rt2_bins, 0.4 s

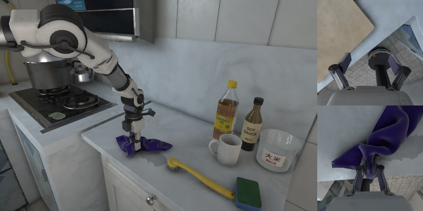R 361 -743 24, 0 0 -100, -75 -67 1, 15. L 679 248 189, 0 0 -100, 0 -100 0, 96. Camera -261 -792 497, 90 -7 -42, -7 -100 1

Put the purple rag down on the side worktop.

0 137 136 128 128 128 128 233 128 128 128 128 128 128 0
